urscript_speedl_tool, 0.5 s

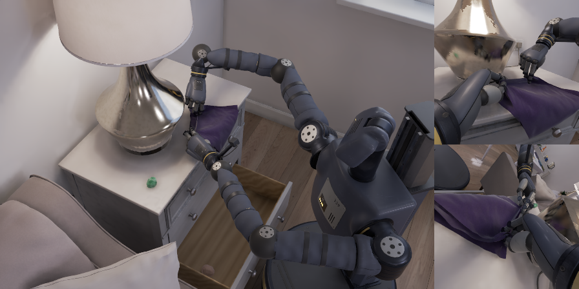R -72 1244 1268, -21 98 -1, 3 0 -100, 0, tips 18 51 120, 28 57 126, 5 40 119, -10 42 56, -22 42 51. L -49 1245 1126, 2 60 80, 82 44 -36, 3, tips 19 -74 108, 21 -97 127, 4 -87 125, -10 -43 56, -22 -42 51. Camera 2007, 1 75 66, 100 -1 0

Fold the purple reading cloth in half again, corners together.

speedl(in_tool([-0.003, -0.002, 0.003, 0.00, 0.00, 0.00]), a=5) # right
rq_move(255) # right
set_thumb([0.000, 0.000, 0.000]) # right
set_index([0.000, 0.000, 0.000]) # right
set_middle([0.000, 0.000, 0.000]) # right
set_ring([0.000, 0.000, 0.000]) # right
set_little([0.000, 0.000, 0.000]) # right
speedl(in_tool([0.000, 0.000, 0.000, 0.00, 0.00, 0.00]), a=5) # left
rq_move(247) # left
set_thumb([0.000, 0.000, 0.000]) # left
set_index([0.000, -0.005, -0.001]) # left
set_middle([0.000, 0.000, 0.000]) # left
set_ring([0.000, 0.000, 0.000]) # left
set_little([0.000, 0.000, 0.000]) # left
